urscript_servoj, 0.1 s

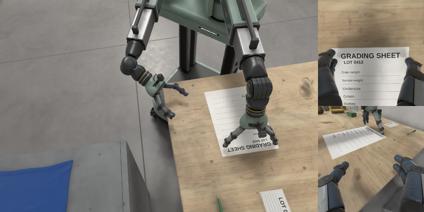R joints -21 78 134 67 -71 -10, 533 248 954, -9 90 -44, 98 15 10, 105, tips 0 -61 146, 12 61 147, -12 61 147. L joints 39 88 102 -2 -71 93, 511 551 927, 22 22 -95, 66 -75 -3, 126, tips 0 87 138, 12 -86 140, -12 -86 140. Torso joints 665. Camera 969 571 1770, -39 -39 -83, -61 79 -8
servoj([-0.3751, 1.3642, 0.134, 1.1612, -1.2342, -0.1832]) # right
rq_move(42) # right
set_thumb([0.000, -0.061, 0.146]) # right
set_index([0.012, 0.061, 0.147]) # right
set_middle([-0.012, 0.061, 0.147]) # right
servoj([0.6740, 1.5432, 0.102, -0.0405, -1.2319, 1.6188]) # left
rq_move(0) # left
set_thumb([0.000, 0.087, 0.138]) # left
set_index([0.012, -0.086, 0.140]) # left
set_middle([-0.012, -0.086, 0.140]) # left
set_torso([0.665])

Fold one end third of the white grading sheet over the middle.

set_thumb([0.000, -0.062, 0.146]) # right
set_index([0.012, 0.061, 0.146]) # right
set_middle([-0.012, 0.061, 0.146]) # right
servoj([0.6738, 1.5387, 0.102, -0.0407, -1.2272, 1.6192]) # left
set_index([0.012, -0.085, 0.139]) # left
set_middle([-0.012, -0.085, 0.139]) # left
